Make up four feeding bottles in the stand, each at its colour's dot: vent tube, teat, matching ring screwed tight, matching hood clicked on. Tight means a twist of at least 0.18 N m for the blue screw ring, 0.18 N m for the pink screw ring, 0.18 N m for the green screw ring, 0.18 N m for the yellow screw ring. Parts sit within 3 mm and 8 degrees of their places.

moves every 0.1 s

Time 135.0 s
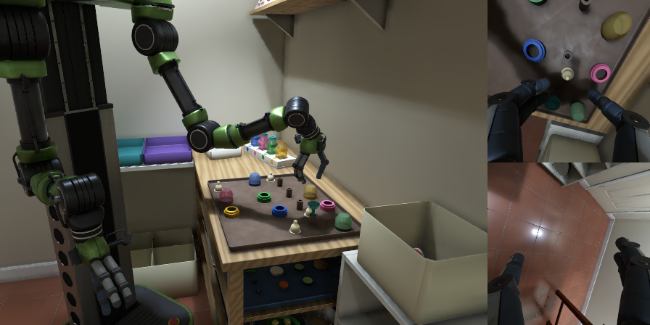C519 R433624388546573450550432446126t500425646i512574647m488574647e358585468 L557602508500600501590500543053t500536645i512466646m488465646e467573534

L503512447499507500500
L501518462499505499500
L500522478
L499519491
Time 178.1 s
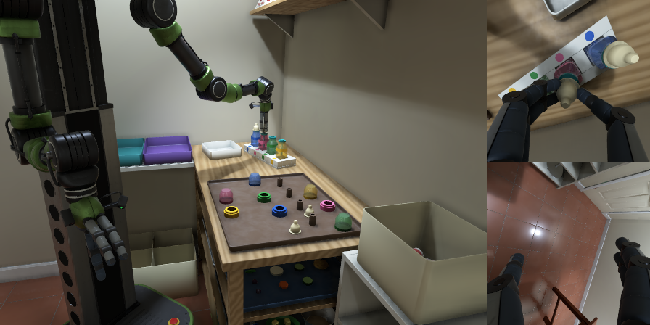C519 R433601388546573450550432447126t500425646i512574647m488574647e358562468 L529599681499600500520500598021t500519645i512481647m488480647e467539600

hold
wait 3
L498498498
hold
hold
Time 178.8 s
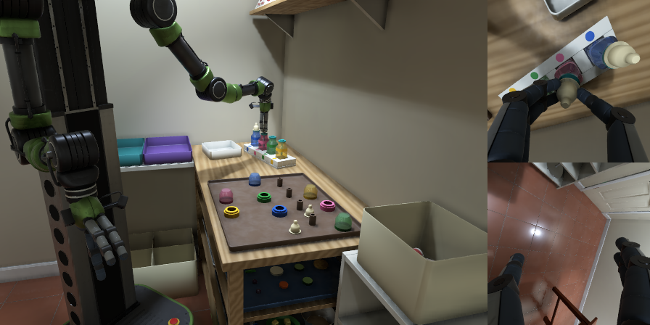C519 R433601388546573450550432447126t500425646i512574647m488574647e358562468 L529599680499600500520500598021t500519645i512481647m488480647e467539600

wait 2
L499500500
L498501501498500499500
L498501502497500499500
L497502503496500499500
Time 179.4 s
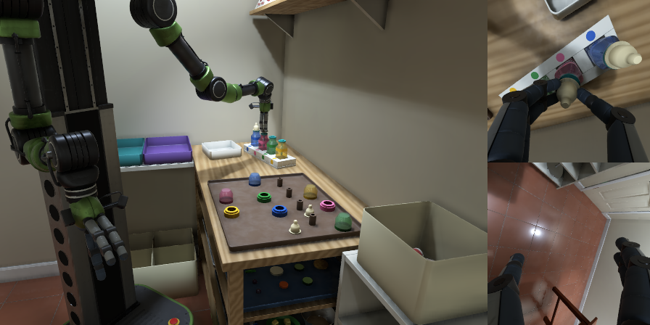C519 R433601388546573450550432447126t500425646i512574647m488574647e358562468 L529599681500600498520502598021t500519645i512481647m488480647e467539601

L497502502496500500500
L497503500
L497502500
L497503500
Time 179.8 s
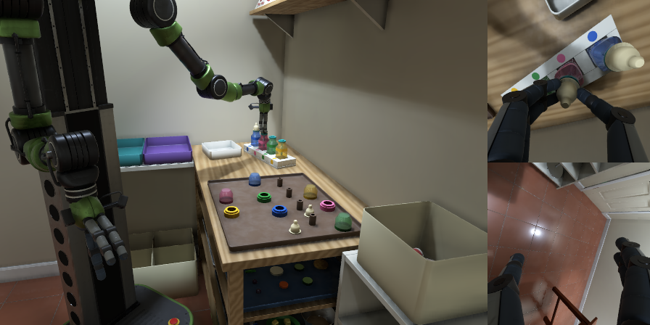C519 R433601388546573450550432447126t500425646i512574647m488574647e358562468 L528601681500600495520505598021t500519645i512481647m488480647e467537602

L498502500
L499502500
hold
L499501499
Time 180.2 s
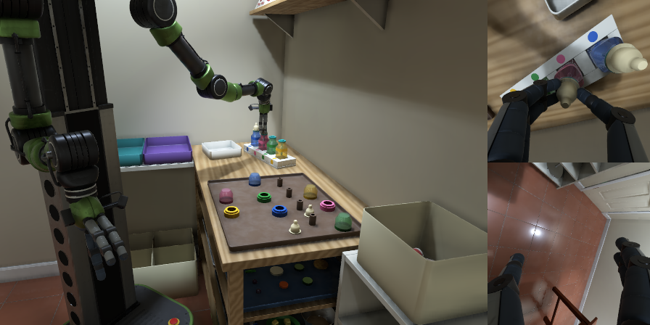C519 R433601388546573450550432447126t500425646i512574647m488574647e358562468 L528602681500600495520505598021t500519645i512481647m488480647e467537602

hold
L499501499
L499500500
L498501500
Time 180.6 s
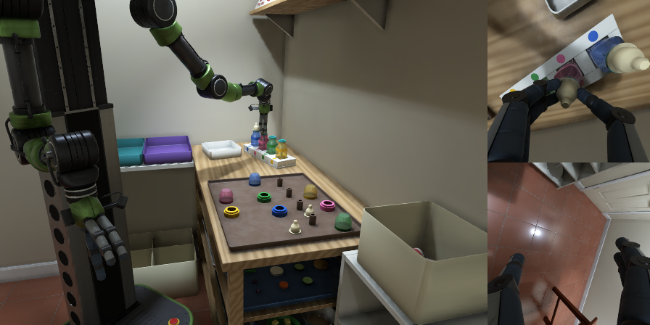C519 R433601388546573450550432447126t500425646i512574647m488574647e358562468 L528602681500600495520505598021t500519645i512481647m488480647e467537602

hold
L499499500
hold
hold
L498499500
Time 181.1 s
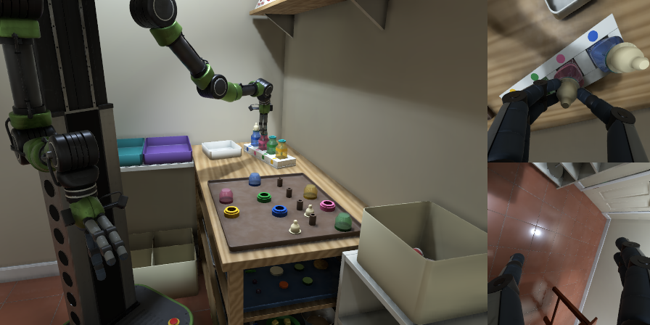C519 R433601388546573450550432447126t500425646i512574647m488574647e358562468 L528602681500600495520505598021t500519645i512481647m488481647e467537603

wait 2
Lt500494499
Lt500497500i500504499m500504499
Lt500500499i500499500m500499500
Lt500501500i500498500m500498500
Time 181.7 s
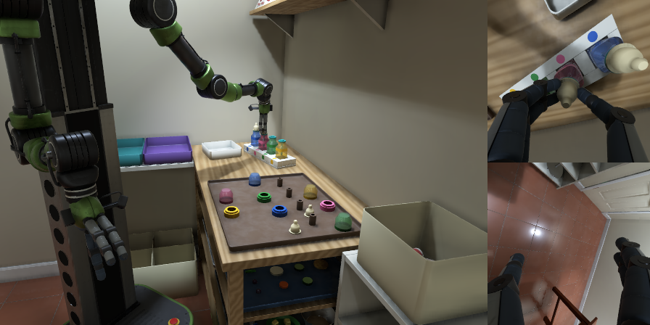C519 R433601388546573450550432447126t500425646i512574647m488574647e358562468 L528602681500600495520505598022t500519646i512480647m488480647e467537603

Lt500503500i500497500m500497500
Lt500504500i500496500m500496500
Lt500510500i500491500m500491500
Li500493500m500493500
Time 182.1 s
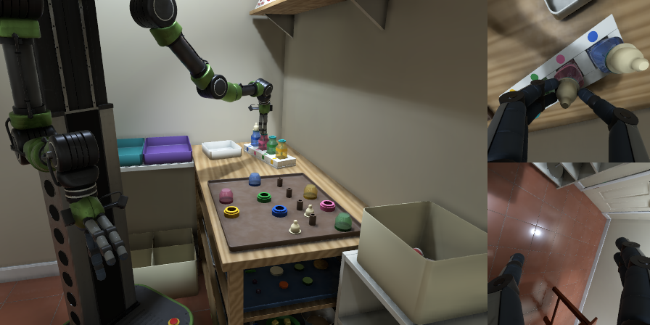C519 R433601388546573450550432447126t500425646i512574647m488574647e358562468 L528602681500600495520505598031t500524645i512476647m488476647e467537602

hold
hold
hold
L499493500
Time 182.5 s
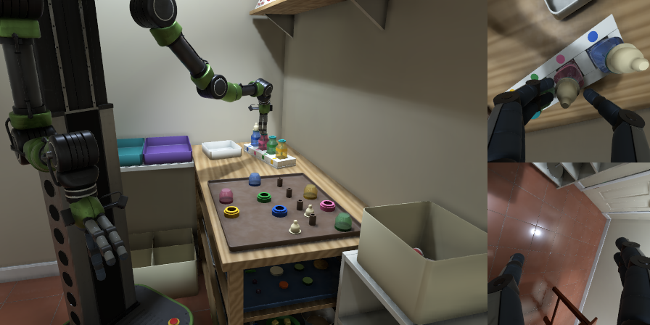C519 R433601388546573450550432447126t500425646i512574647m488574647e358562468 L528602681500600495520505598042t500530645i512471647m488471647e467537602

L499483500
L500470496
L501458489500501500500
L503462474500502500500
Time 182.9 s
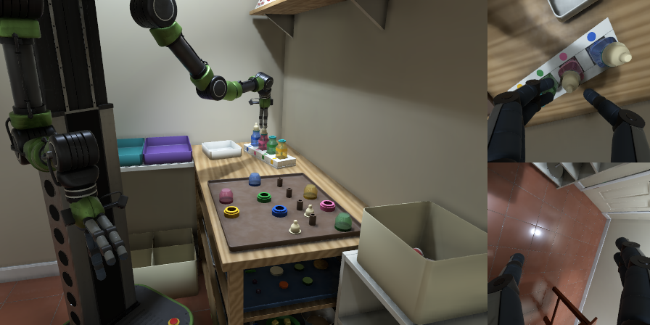C519 R433601388546573450550432447126t500425646i512574647m488574647e358562468 L529592679500600495520505598042t500530645i512471647m488471647e467538601

L506476456500504500500
L508492441500506500500
L510499434500508500500
L510502432500508500500
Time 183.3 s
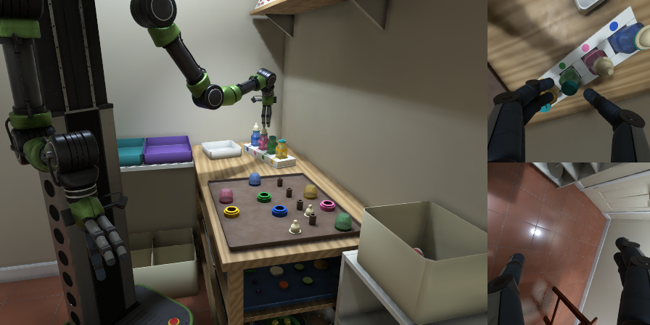C519 R433601388546573450550432446126t500425646i512574647m488574647e358562468 L531589664500600496526504597042t500530645i512471647m488471647e464546591

L510503432500508500500
L510504432500509499500
L510504432500510499500
L509506432500510500500
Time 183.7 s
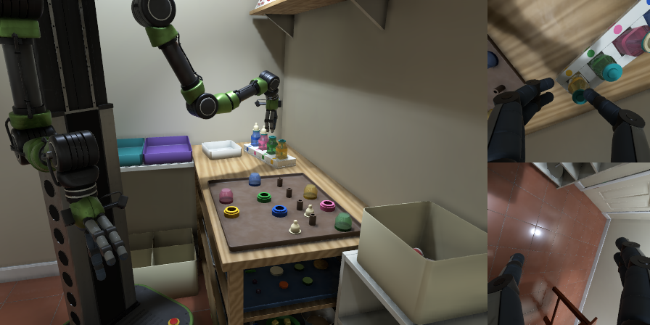C519 R433601388546573450550432447126t500425646i512574647m488574647e358562468 L535590638500600497537503593042t500530645i512471647m488471647e459553578

L509507434500510500500
L510508434500510500500
L511508434500511499500
L511509434500512499500
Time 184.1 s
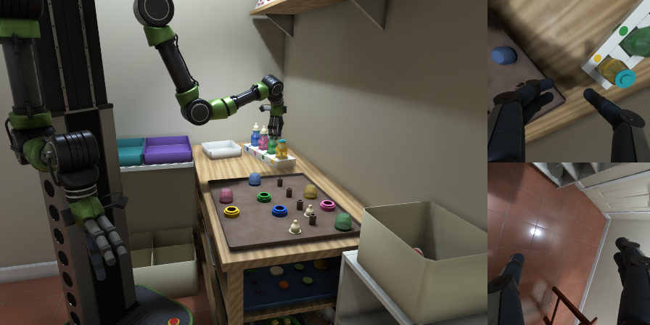C519 R433601388546573450550432447126t500425646i512574647m488574647e358562468 L539593616500600498548502588042t500530645i512471647m488471647e454557569

L510510434500512500500
L510511435500512500500
L509511435499512500500
L510511435499513499500
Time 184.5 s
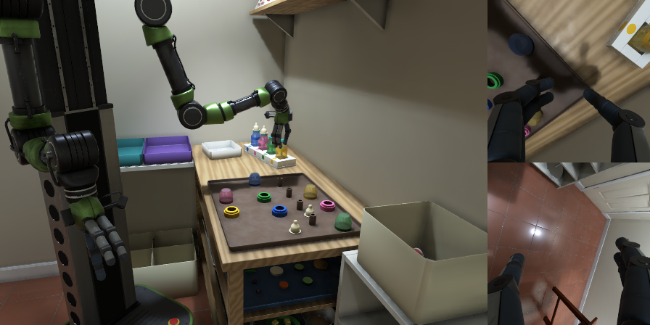C519 R433601388546573450550432447126t500425646i512574647m488574647e358562468 L542596597499600498558502581042t500530645i512471647m488471647e451559561

L510512435500513499500
L511513436500513499500
L511512436500513500500
L512511436500513500500
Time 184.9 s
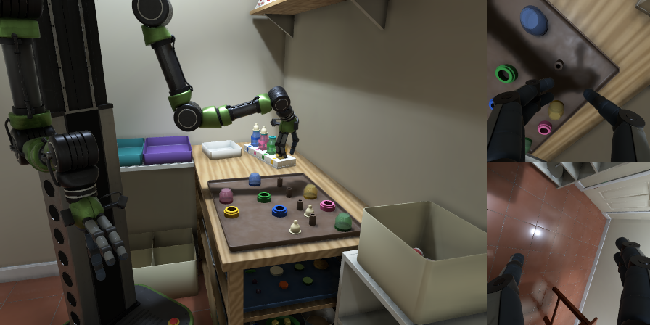C519 R433601388546573450550432446126t500425646i512574647m488574647e358562468 L546601572499600499571501570042t500530645i512471647m488471647e449559556

L513510435500513500500
L513510435500513499500
L511511435500513499500
L510511436499512499500
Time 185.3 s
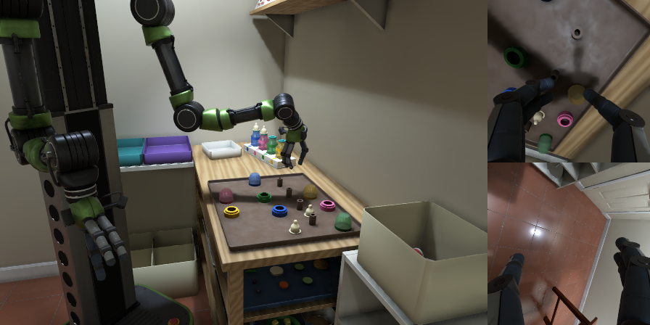C519 R433601388546573450550432446126t500425646i512574647m488574647e358562468 L550605553500600500580500560042t500530645i512471647m488471647e451559552

L509512436499512500500
L510511435500511500500
L511511434500511500500
L511511434500511500500
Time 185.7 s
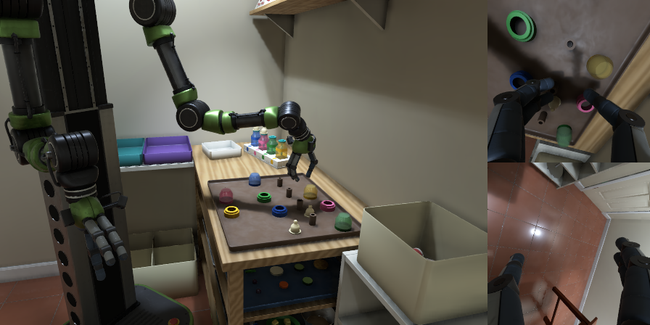C519 R433601388546573450550432446126t500425646i512574647m488574647e358562468 L554609529499600500588500548042t500530645i512471647m488471647e455557546

L511511434500511500500
L509515441500509499500
L507522453500507499500
L504526469499505499500
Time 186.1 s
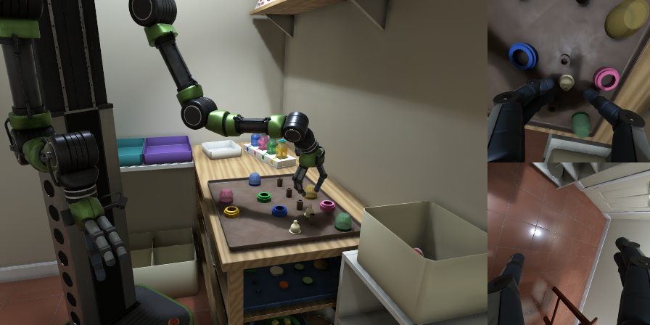C519 R433601388546573450550432446126t500425646i512574647m488574647e358562468 L558615510500600501592500538042t500530645i512471647m488471647e462553538

L503526484
L501520494
hold
hold
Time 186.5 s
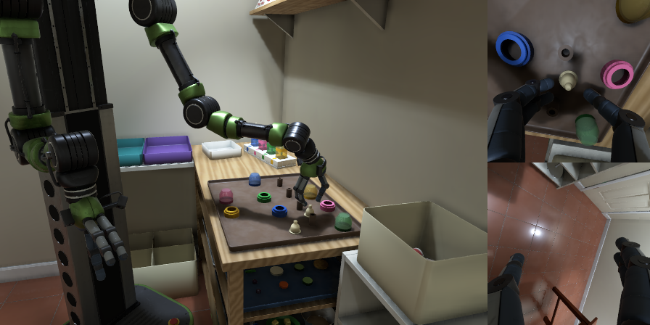C519 R433601388546573450550432446126t500425646i512574647m488574647e358562468 L558622507500600500593500537042t500530645i512471647m488471647e464552536

L499501501500500500500
L499500501
hold
hold
L499502500
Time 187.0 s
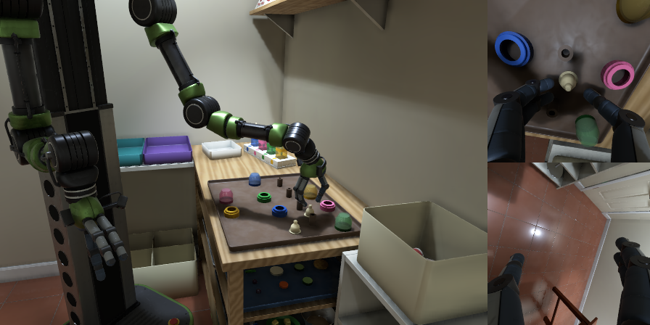C519 R433601388546573450550432446126t500425646i512574647m488574647e358562468 L558622507500600500593500537042t500530645i512471647m488471647e464552536

L500506500
L500510500
L500513500
L500514500
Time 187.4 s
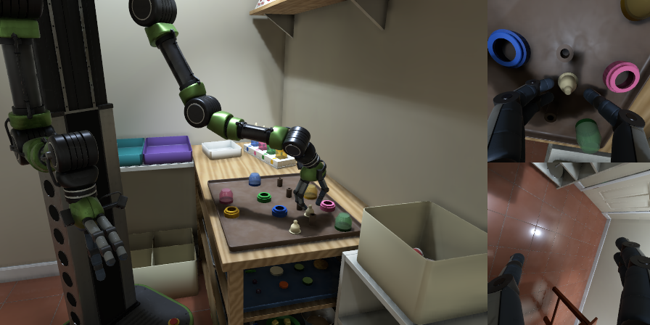C519 R433601388546573450550432446126t500425646i512574647m488574647e358562468 L558626507500600500593500537042t500530645i512471647m488471647e465551536

L500515500
L499515501
L499513501
L499511501
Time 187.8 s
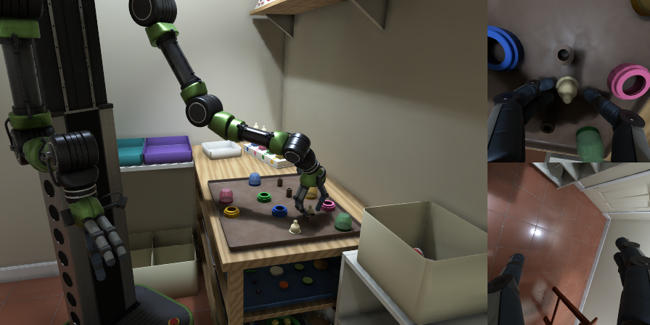C519 R433601388546573450550432446126t500425646i512574647m488574647e358562468 L558631507500600500593500537042t500530645i512471647m488471647e466551535

L500507501
L500504501
hold
hold
L499499500
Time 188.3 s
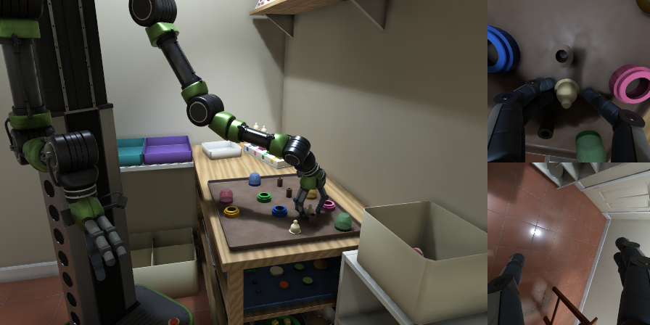C519 R433601388546573450550432446126t500425646i512574647m488574647e358562468 L559632507500600500593500537042t500530645i512471647m488471647e467550535

hold
Li500501500m500501500
L499498500t500495500i500506500m500506500
hold
L499497500i500506500m500506500
Lt500495500i500506500m500506500
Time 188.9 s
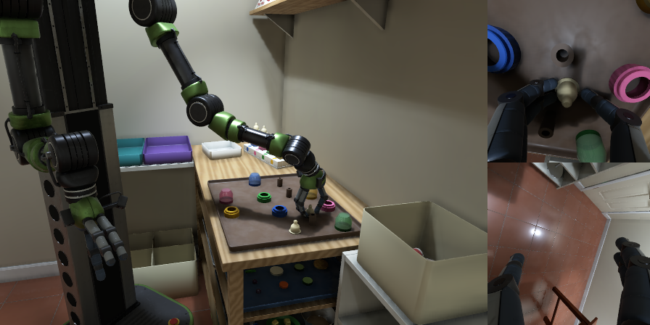C519 R433601388546573450550432446126t500425646i512574647m488574647e358562468 L559632507500600500593500537034t500526645i512476647m488475647e467550535

Lt500495500i500506500m500506500
Li500506500m500506500
Lt500495500i500506500m500506500
Lt500501500i500506500m500506500
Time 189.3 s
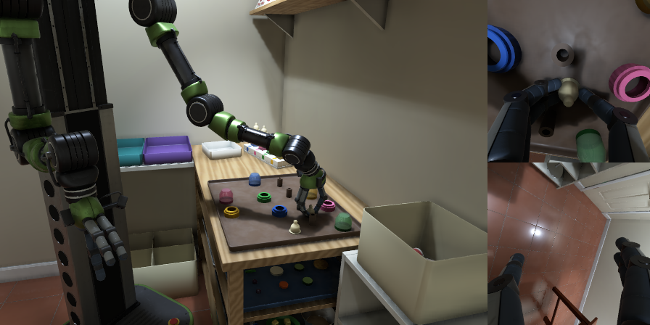C519 R433601388546573450550432446126t500425646i512574647m488574647e358562468 L559632507500600500593500537022t500522646i512482647m488482647e467550535

Lt500498499i500502499m500503499
Lt500494498i500504498m500504498
Lt500489496i500505497m500505497
Lt500490497
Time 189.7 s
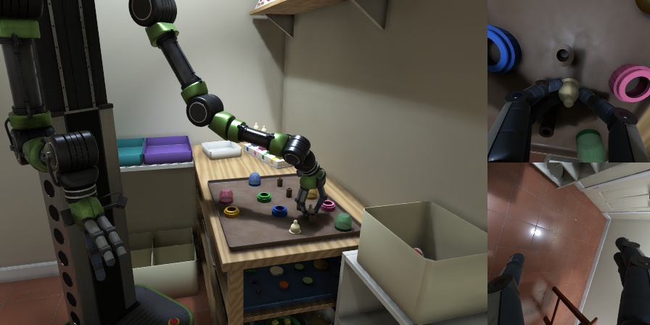C519 R433601388546573450550432446126t500425646i512574647m488574647e358562468 L559632507500600500593500537021t500521645i512483647m488483647e467550535

L500499501i500506498m500506498
L500499502i500507498m500507498
hold
hold
hold
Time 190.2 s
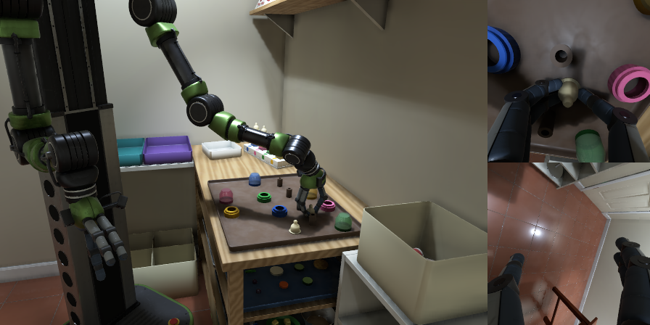C519 R433601388546573450550432446126t500425646i512574647m488574647e358562468 L559632508500600500593500537020t500520645i512483647m488483647e467550535

L499489500
L499478500
L499463501
L498454505499499500500
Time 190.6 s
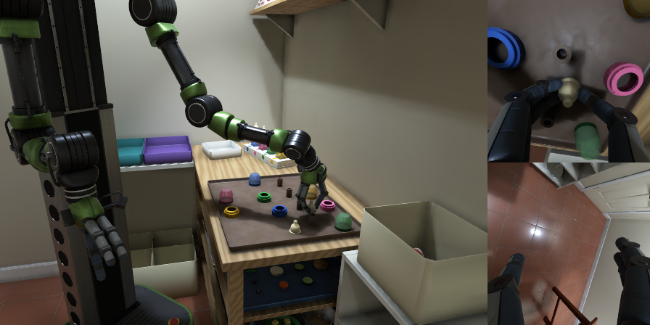C519 R433601388546573450550432446126t500425646i512574647m488574647e358562468 L559626507500600500593500537020t500520645i512483647m488483647e465551536

L495453520500497500500
L491460536500495500500
L488471550500493500500
L487478557500491500500
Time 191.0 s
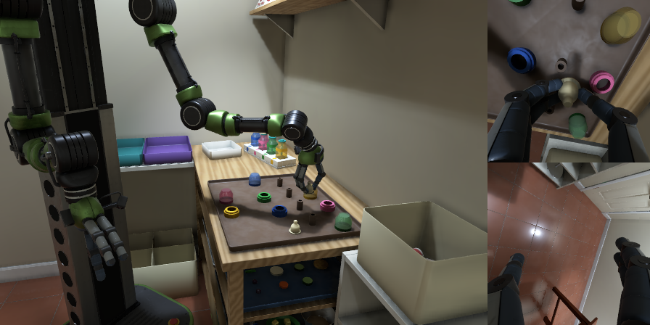C519 R433601388546573450550432446126t500425646i512574647m488574647e358562468 L557612517500600500591500541020t500520645i512483647m488483647e460555541

L487481560500490501500
L487482561500490501500
L487483561500490501500
L486484562501489500500
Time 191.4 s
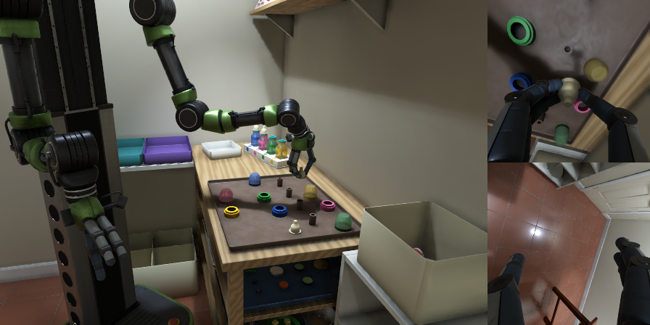C519 R433601388546573450550432446126t500425646i512574647m488574647e358562468 L553607537500600499586501551020t500520645i512483647m488483647e454558548

L487483562501489500500
L487483561501489500500
L488482561500489500500
L487484562500488500500
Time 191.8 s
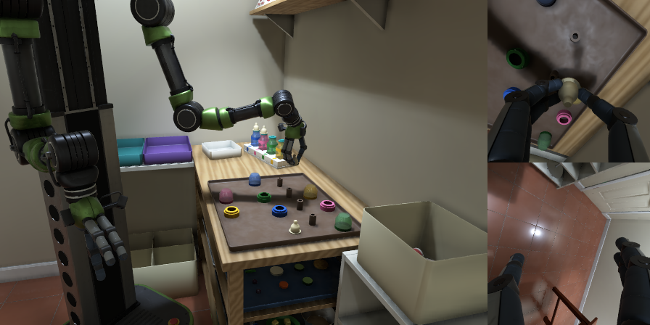C519 R433601388546573450550432446126t500425646i512574647m488574647e358562468 L549601558500600499579500562020t500520645i512483647m488483647e450559553

L487485563501488500500
L488486564501488500500
L488488564501488500500
L489490564500488500500
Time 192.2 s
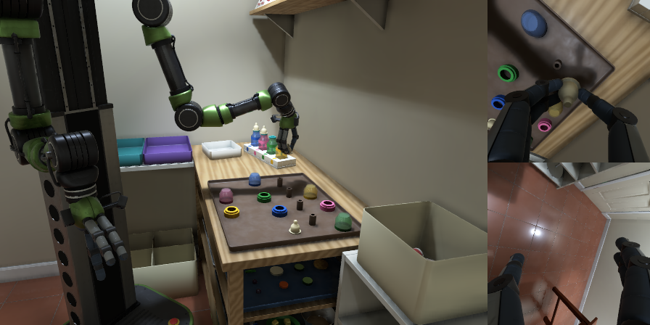C519 R433601388546573450550432446126t500425646i512574647m488574647e358562468 L546597579500600499569500572020t500520645i512483647m488483647e450559557

L490492563500488500500
L491493563501488500500
L492496563501488500500
L493499564501489500500
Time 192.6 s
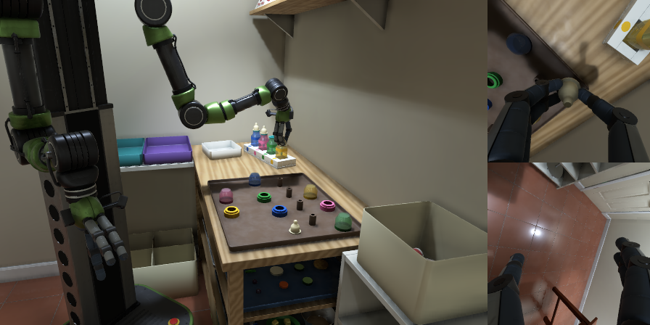C519 R433601388546573450550432447126t500425646i512574647m488574647e358562468 L543595600500600499558500581020t500520645i512483647m488483647e452558562

L493500564501489500500
L493500563501490500500
L493499563501490500500
L494499564500490500500
